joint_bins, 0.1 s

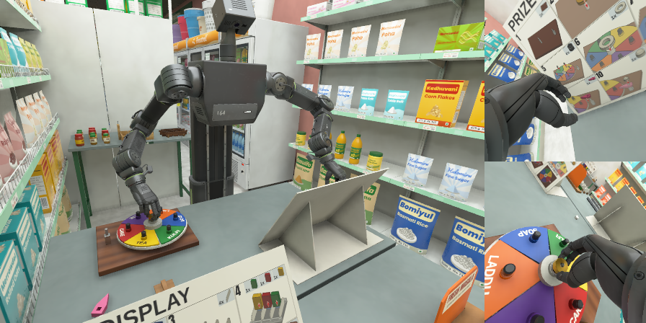R joints -57 13 34 126 66 -53 -54, 182 -353 83, 1 0 -100, 93 38 1, 17, tips 10 26 103, 22 56 105, 6 54 104, -8 36 47, -18 35 43. L joints 1 74 -43 127 10 -59 83, 378 320 122, 0 0 -100, -97 -26 0, 31, tips 13 -17 105, 20 -61 106, 6 -61 106, -9 -34 56, -18 -33 50. Torso joints 879. Base. Camera 970 -470 540, -81 49 -32, 50 86 3

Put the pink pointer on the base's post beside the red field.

128 129 128 127 129 128 127 10 125 115 136 131 135 131 129 134 131 128 127 128 128 128 128 128 128 128 128 128 128 128 98 128 128 128 128 128 128 128 128 128 128 128 128 128 128 128 128 128 128 128
